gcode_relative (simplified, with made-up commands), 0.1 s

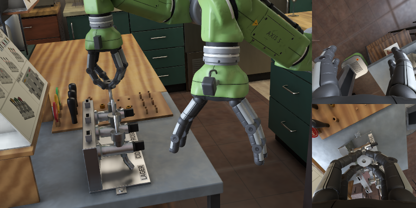R 586 -57 176, 0 0 -100, -93 36 0, 6, tips 19 -11 145, 18 11 145, -18 11 145, -18 -10 146. L 422 360 168, 11 16 -98, 84 -54 0, 126, tips 18 74 147, 18 -74 147, -18 -74 147, -18 74 147. Base. Camera 607 924 501, -13 -92 -38, -98 17 -7

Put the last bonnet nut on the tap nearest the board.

T1 G91 G1 X-0.4 Y-0.1 Z-3.9 A0.0 B0.0 C0.0 S0.0
